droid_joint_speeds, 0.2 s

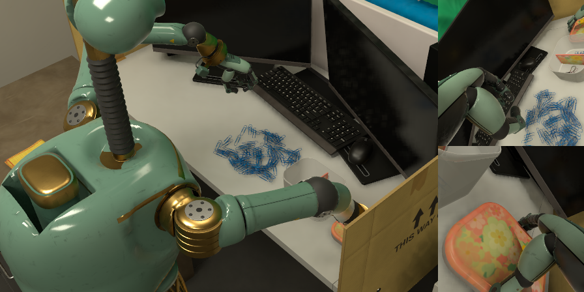R joints 85 18 26 60 -139 -13 109, 521 -198 756, 0 0 -100, 100 0 0, 81, tips 13 -25 95, 18 102 96, 3 102 98. L joints 119 53 62 97 97 47 -165, 476 185 1007, 0 0 -100, -88 47 0, 4, tips 15 -28 91, 15 -51 92, 6 -36 62. Torso joints 699. Camera -259 -736 1888, 43 61 -67, 77 -63 -8

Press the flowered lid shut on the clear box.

[0.02, 0.00, -0.02, 0.01, 0.02, 0.01, -0.01, 0.00, 0.001, 0.010, 0.003, 0.000, -0.006, 0.005, 0.000, 0.000, 0.000, -0.01, -0.01, 0.00, -0.01, 0.01, 0.00, -0.01, 0.96, 0.000, 0.000, 0.000, 0.000, 0.000, 0.000, 0.000, 0.000, 0.000, 0.000]
